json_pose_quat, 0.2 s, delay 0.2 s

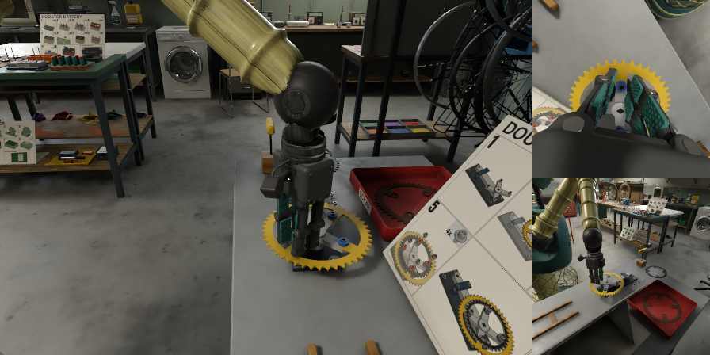R 482 -521 956, 0 0 -100, 40 92 0, 25. Base. Camera 75 -714 1312, 74 47 -48, 53 -85 0
{"arm": {"position": [0.482, -0.521, 0.956], "rotation": [0.001, 0.206, 0.979, 0.000], "gripper": 0.025}, "base": [0.000, 0.000, 0.000]}

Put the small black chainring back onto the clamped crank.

{"arm": {"position": [0.482, -0.520, 0.964]}}
